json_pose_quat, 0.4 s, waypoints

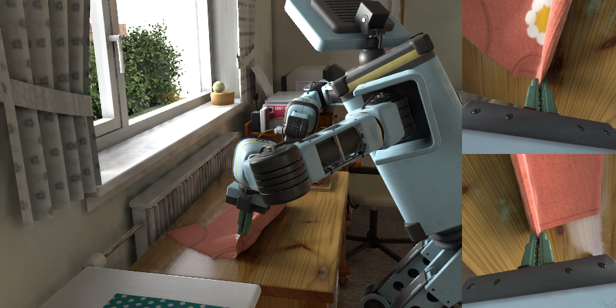R 401 -142 78, 21 -1 -98, 98 -4 21, 5. L 422 251 79, 21 -1 -98, -98 5 -21, 4. Base. Camera 37 1337 586, 34 -91 -25, -94 -34 -5
{"right": {"position": [0.401, -0.142, 0.078], "rotation": [0.075, 0.716, 0.690, 0.072], "gripper": 0.005}, "left": {"position": [0.422, 0.251, 0.079], "rotation": [0.071, -0.685, 0.721, -0.077], "gripper": 0.004}, "base": [0.000, 0.000, 0.000]}

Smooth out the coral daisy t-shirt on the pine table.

{"right": {"position": [0.383, -0.142, 0.064], "rotation": [0.102, 0.713, 0.687, 0.097], "gripper": 0.007}, "left": {"position": [0.404, 0.252, 0.064], "rotation": [0.096, -0.682, 0.717, -0.104], "gripper": 0.000}}
